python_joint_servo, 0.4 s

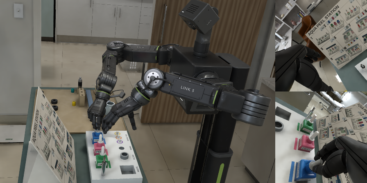R joints 85 32 -98 110 64 -44 30, 473 29 115, 2 5 -100, 52 85 6, 9, tips 13 27 105, 21 48 106, 5 48 106, -9 35 48, -18 34 44. L joints -4 104 17 123 85 -64 41, 453 344 289, 0 0 -100, -100 0 0, 81, tips 13 10 103, 18 -89 104, 3 -90 105, -11 -90 102, -24 -88 86. Torso joints 783. Base. Camera 678 1288 836, -25 -88 -39, -97 23 11
right.servo_j([1.477, 0.557, -1.708, 1.921, 1.112, -0.776, 0.518])
right.gripper.move(0.009)
right.move_thumb(0.013, 0.027, 0.105)
right.move_index(0.021, 0.048, 0.106)
right.move_middle(0.005, 0.048, 0.106)
right.move_ring(-0.009, 0.035, 0.048)
right.move_little(-0.018, 0.034, 0.044)
left.servo_j([-0.071, 1.814, 0.298, 2.153, 1.487, -1.110, 0.724])
left.gripper.move(0.081)
left.move_thumb(0.013, 0.010, 0.103)
left.move_index(0.018, -0.089, 0.104)
left.move_middle(0.003, -0.090, 0.105)
left.move_ring(-0.011, -0.090, 0.102)
left.move_little(-0.024, -0.088, 0.086)
torso.move(0.783)
base.move(0.000, 0.000, 0.000)

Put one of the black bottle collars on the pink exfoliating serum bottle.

right.servo_j([1.540, 0.603, -1.666, 1.957, 1.188, -0.833, 0.520])
right.gripper.move(0.036)
right.move_thumb(0.013, 0.012, 0.104)
right.move_index(0.020, 0.065, 0.106)
right.move_middle(0.005, 0.064, 0.105)
right.move_ring(-0.009, 0.034, 0.052)
right.move_little(-0.018, 0.033, 0.047)
